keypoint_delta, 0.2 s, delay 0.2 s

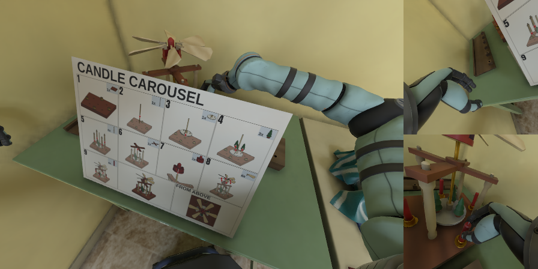R 22 305 411, -43 89 -14, -31 0 95, 8, tips 11 26 105, 20 48 105, 5 47 105. L -400 261 149, 0 100 -1, 17 0 -99, 27, tips 12 -19 104, 20 -59 105, 5 -59 105. Base. Head -14 32. Camera 392, 6 77 64, 100 -8 0

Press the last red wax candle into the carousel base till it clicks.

R500498500498499505501499496t499500500i500499500m500499500 L500500500501500495499500504t500501500i500500500m500500500 B500500500 E500500
